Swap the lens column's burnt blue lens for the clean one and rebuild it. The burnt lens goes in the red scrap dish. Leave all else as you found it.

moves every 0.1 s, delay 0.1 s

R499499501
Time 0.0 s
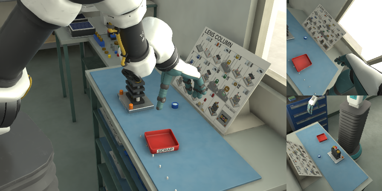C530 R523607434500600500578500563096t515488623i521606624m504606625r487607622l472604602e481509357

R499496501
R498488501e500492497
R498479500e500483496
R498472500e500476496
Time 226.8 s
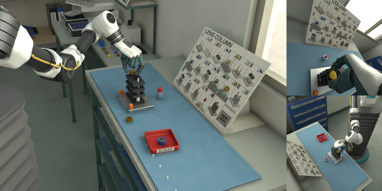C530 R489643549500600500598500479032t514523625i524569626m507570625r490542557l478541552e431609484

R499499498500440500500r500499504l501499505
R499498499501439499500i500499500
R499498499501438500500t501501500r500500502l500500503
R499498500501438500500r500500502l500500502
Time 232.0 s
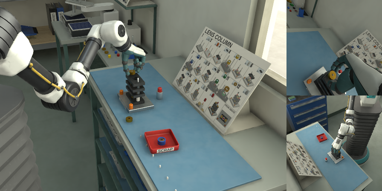C530 R490643548500600500562500578034t515522624i524571626m506571625r490540563l479539557e437625466

R498498499500438500500r500500502
R498497499500439501500i500498499m500499500r500500502l500500501
R499498499500440502500t500505500i500494499m500495500
R499497500500443502500i500495500
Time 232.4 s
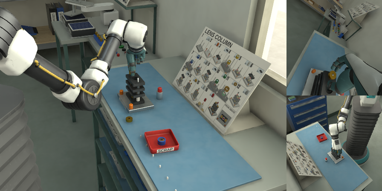C530 R489644548501600499483501599033t515522624i523570625m506570625r490540566l478539559e453621461

R499497500501447502500m500495500
R499497499501456501500t500504500i500496500m500495500
R499497499500463501500t500499500i500495500m500495500
R498497499500470500500i500499500m500495500
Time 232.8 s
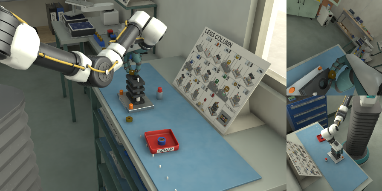C530 R490644549500600501425500566022t515527624i524565626m506564625r490540566l479539559e462606471

R498497498500479500500t500503500i500498500m501500500
Rt501508499i499496499m500499499r500501499l500501499
R499497497500500500500t501512497i499494498m500497498r500500497l501500497
R499498498500511500500t501509498l501501497
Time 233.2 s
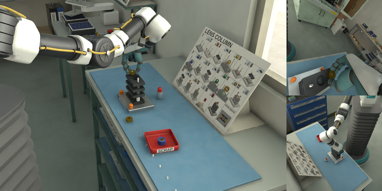C530 R490643549500600501411499546021t515528624i524565626m506563625r490540565l478539559e462594480

R498498498499523500500t501506498i500495498r500500497
R498497498500530500500t501506498i499494498r500500497l501500498
R498497498500537500500t502508498m500495498l500500498
R498498499500547500500t503510498r500500497l500500498
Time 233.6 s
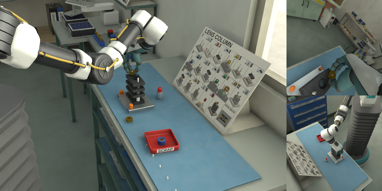C530 R490644548500600500430500571020t513528624i524564625m506563625r490540561l479540556e462604472

R498498499500556500500l500500498
R498497499500560499500r500501497l500501498
R498497499500561499500l500501498
R497498500501561499500
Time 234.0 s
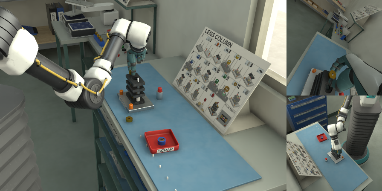C530 R490644548500600499497501600020t514529624i524565625m506563625r490540558l479540553e455620461

R497498500501561499500r500501498l500501498
R498497500500562499500
R498497501500562500500
R498497501500561499500r499502499
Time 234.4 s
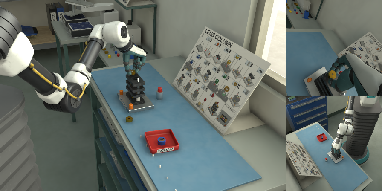C530 R490644548499600500572501569020t514529624i524565625m506562625r490541556l478541551e438625465

R498497501500561499500
R498497501499562499500
R498497501499559499500
R499497501499552499500
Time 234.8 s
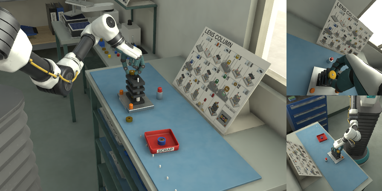C530 R489644548499600500600501492020t514528624i524564625m506562625r489543556l478542551e431617477

R499497501500545499500
R499497501500532499500t505510497
R499497500500519499500t504508498i500496499m500496498
R499497501500506500500t502503500i500499500m500498500
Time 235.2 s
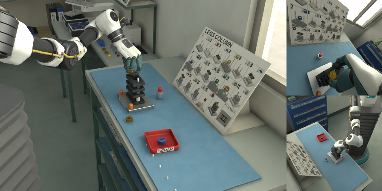C530 R489644548500600500582500443020t513528624i523564625m506562625r489543556l478542551e433601490

R499497501500495500500t500499500i500501500m500501500
R499497501500480500500t500497500i500503500m500503500
R499498500500467500500t500495500i500505500m500505500
R498498499500456500500t501495500i500505500m500507500r500499502l500499501
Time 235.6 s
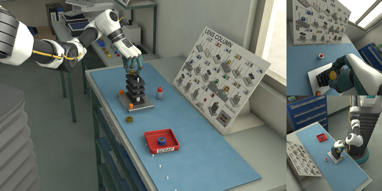C530 R490644549500600500589500454024t513526624i524566625m506565625r489543556l478542551e433602489

R498498499500447500500t501497500i500504500m500506500r500498506l501498505
R498498498501442500500t502499500m500503500r500499504l500499504
R499498498501440499500r501497504l500500505
R499498499501439499500r501498504l501499504
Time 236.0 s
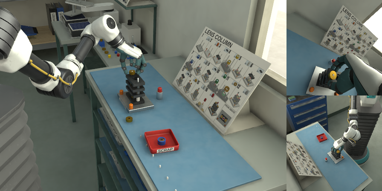C530 R489644548499600500597501525034t514522624i524571625m506571625r490541560l478540555e430618476

R499498500500439500500l501499504
R499497500500438500500r500500502
R499497500500438500500r500500502
R499498500501438501500r500501501
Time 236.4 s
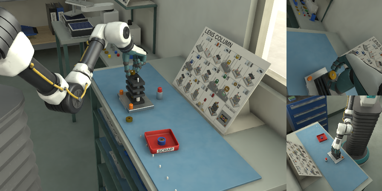C530 R489644548501600499546500589034t515522624i524571625m506571625r491539564l479539559e440625464

R499498500501439501500r500501501
R499497499500440501500r499501501
R499497499500441501500
R499497499500446502500t500505500i500496500m500495500
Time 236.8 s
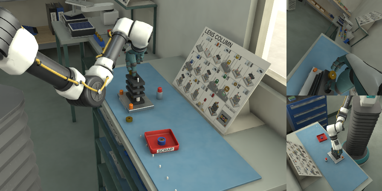C530 R490644548502600500466501594034t515522624i524571625m506571625r490540566l479539559e456618462

R499497500500455502500
R499497499500462501500i500496500m500495500
R498497499500470501500t500504500i500496500m500495500
R498496498500479500500t500504500i500496500m500495500
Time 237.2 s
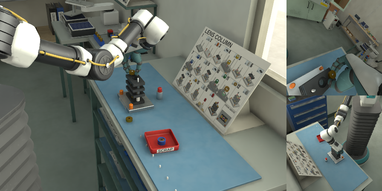C530 R490644549500600500418500558024t515527624i524567625m506566625r490540566l479539559e462602474

R497496498500488500500t500504500i499500500m500495500
R498497498t500502500i500499500m500499500
R498498498500498500500t500506498i499497499m500498498r500500499l500500499
Rt500508498i500496499m500497498r500500497l501500497
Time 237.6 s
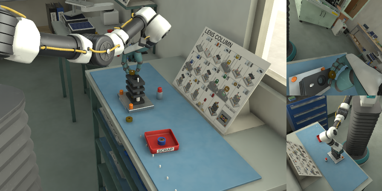C530 R490644548499600500411499545022t515528625i524566626m506563626r490540566l479539559e462593480

hold
R498497499t500508498i500495499m500495499r500500497
Rr500500497l501500498
R498497499500505500500l501500498
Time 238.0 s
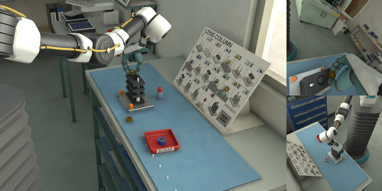C530 R490644549499600500410499544020t516529624i524565625m506563625r490540562l479539556e462592481

R498498499500515499500t500509498i499496499m500496498r500500497l500500498
R499498498500524499500r500501497l500500498
R498498498501527500500l500500498
R498497499501529500500t501510497i499496499m500495498r500501498l500501498
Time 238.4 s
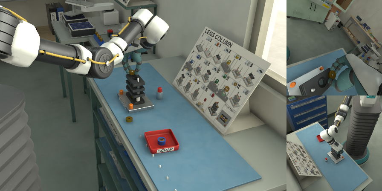C530 R490644548500600500422500563020t514529624i524564625m506563625r490540559l479539554e462601475

R498498499500539500500r500501498
R498498499500550500500t502511497i499495499m500494498l500501499
R498498499500557500500r500501499l500501499
R498498500500560500500t502511497r500501499
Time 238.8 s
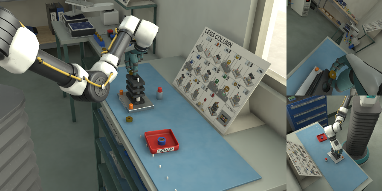C530 R490644548500600500469500595019t514529624i524564625m506563626r490541557l478540552e459615464

R498498500500561500500t503511497l500501499
R498498500500561499500r499501499
R498498500500561499500
R498498500499561499500
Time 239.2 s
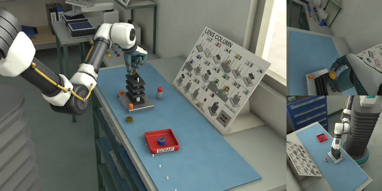C530 R490644548500600500549500587019t515529624i524564626m506563625r490542556l478542551e444625462

R498498501499562499500
R498498501499561499500
R499498501499561499500
R499498501499560500500
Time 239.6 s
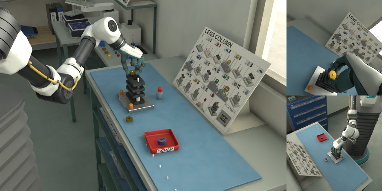C530 R489644548500600501598500522019t515529624i524564625m506562625r489543556l478542551e431621472

R499497500499555500500
R499497500499548500500
R499497500499537500500
R499497500499525500500t505513497
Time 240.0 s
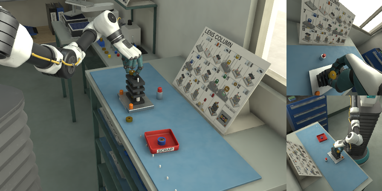C530 R489644548500600501588500452019t514529624i524563625m506563625r489543556l478542551e432606486

Rt503506499i500498500m500497499
R499497500499499500500t501500500i501500500m500499500
R499498500499486500500t500498500i500502500m500502500
R499498500499471500500t500496500i500504500m500504500
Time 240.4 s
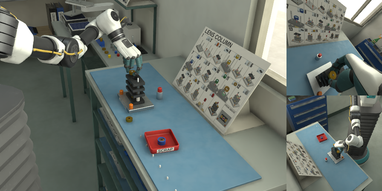C530 R489644548501600500580500441021t514528624i524564626m506563626r489543556l478542551e434599491

R498498499500460501500t501494500i499507500m500508499r500499502l500499501
R498498498500450501500m500507499r501497503l501497503
R498498498500444500500t501498500m500504500r500498506l501498505
R499498498500440499500i500501500r500499504l501499503
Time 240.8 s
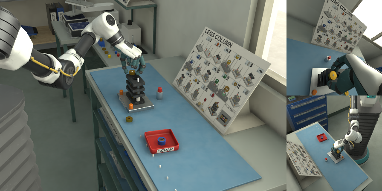C530 R489644549499600500600501497034t514522624i523570626m506571625r490540558l478539553e431613481

R499497499501440499500l501500502
R499497499501439500500r500500502l500500502
R499498500500439500500
R499498500500439500500r500500502l500500502
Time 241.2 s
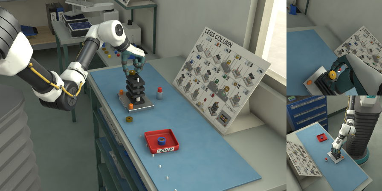C530 R489644548500600500577500564034t515522624i523571626m506571626r490540562l479539556e435624467

R499498500501439500500r500500502l501500502
R498497499501439501500r500500502
R499497499500440501500t500505500i500495500m500494500r500500502l500500502
R499497500500441501500l500500501
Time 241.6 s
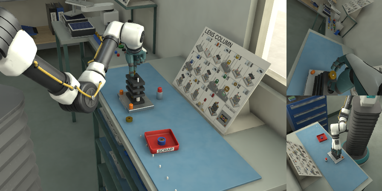C530 R489644548501600500494500600034t515522624i523571626m506571626r490540565l479539559e451622460

R499497500500444502500t500505500i500494500m500494500r500500501
R499497500500451502500t500504500i500494500m500494500
R499496499500459501500t500504500i500494500m500494500
R498497498500465500500t500499500i500499500m500494500
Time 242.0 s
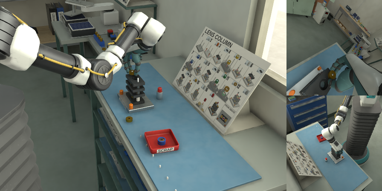C530 R490644549500600500430500571022t515527625i524565626m506563626r490540566l478539559e461608469

R498497498500474500500t500504499i500496499m500499499
R498497497500484500500t501509498i499494498m500498498r500500498l500501498
R499497497500496500500t501511498i499493498m500497498r500500497l501500497
R499497497500505500500t501508498i499494498l501501497
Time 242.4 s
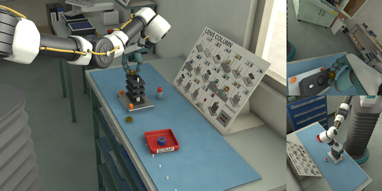C530 R489644549500600500411499546020t515528624i524564626m506562626r490540565l478539558e462594479

R499498498500517500500t501509498m500496498r500500497l501501498
R499498498500527500500i499492498m500495498r500500497l501501498
R498497498500534500500t502510497m500494497l500500498
R498497498500543500500t503510497r500500497l500500498
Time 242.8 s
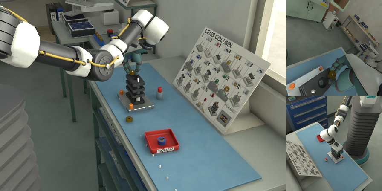C530 R490644549500600500425499566019t513529624i524564626m506563626r490540561l479540555e462602474

R498498498500553500500t504510497l500500498
R498498498500559500500r500501497l500501498
R497497499500561500500
R497497499500562500500
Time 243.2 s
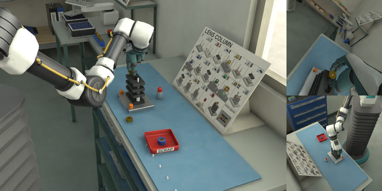C530 R490644548500600500486500599019t513529624i524564626m507563625r490541558l478541553e457618461

R497497500501562499500t505510498i498492497r500501499l500501498
R497497500501561499500
R497497500500562499500
R497497500500562499500m499496498r500501499
